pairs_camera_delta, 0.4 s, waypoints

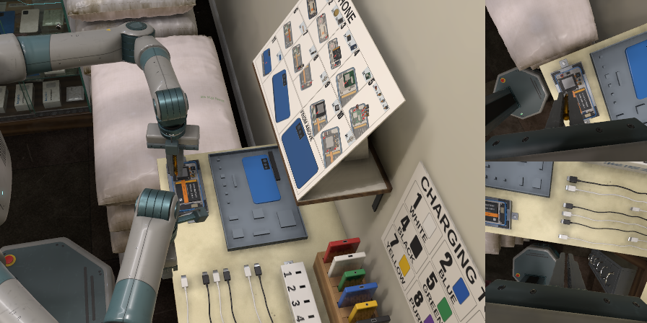R -173 248 1203, -5 61 79, 21 78 -59, 8. L -181 24 1444, -5 61 79, 100 4 3, 10. Base. Camera 1219, 5 -62 -79

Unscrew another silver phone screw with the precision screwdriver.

R: position x=+0 y=+0 z=+0 grip=+1 | L: position x=+0 y=+2 z=+2 rotation rx=-0.2 ry=-2.7 rz=-3.6 grip=-10 | base forward=+0 left=+0 turn_left=+0.0
